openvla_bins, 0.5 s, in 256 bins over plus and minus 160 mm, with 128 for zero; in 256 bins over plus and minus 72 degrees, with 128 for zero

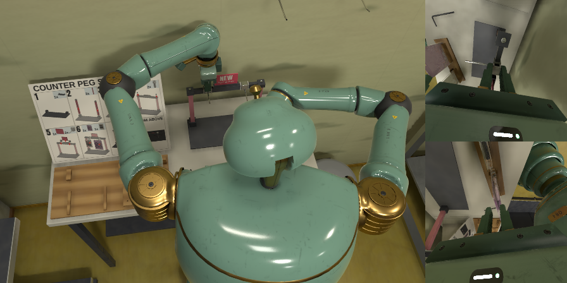R 125 10 1224, -32 63 71, 46 76 -46, 18. L -18 -185 1275, 0 51 86, -13 -85 50, 16. Base. Camera 1232, 0 -51 -86

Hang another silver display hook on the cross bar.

128 128 128 128 128 128 41 128 131 135 128 128 128 0 128 128 128
